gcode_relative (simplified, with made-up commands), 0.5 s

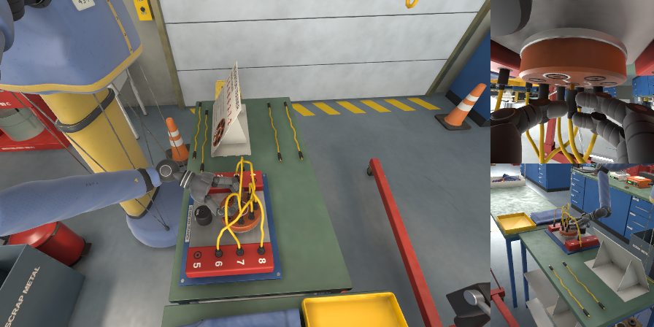R 689 -379 126, 92 -9 -38, 10 99 2, 7, tips 0 -17 159, 15 14 161, -15 11 159. Base. Camera 793 -788 808, -13 65 -75, 98 18 -1

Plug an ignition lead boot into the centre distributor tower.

G91 G1 X-0.1 Y-0.3 Z-5.0 A-0.3 B-0.5 C0.0 S0.0
